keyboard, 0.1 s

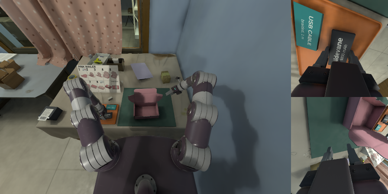R 220 714 544, -53 84 11, -79 -44 -43, 48. L -385 852 391, 0 100 0, 12 0 -99, 61. Base. Head 0 54. Camera 1624, 0 81 58, 100 0 0

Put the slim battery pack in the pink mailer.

L> d1 r5 x11
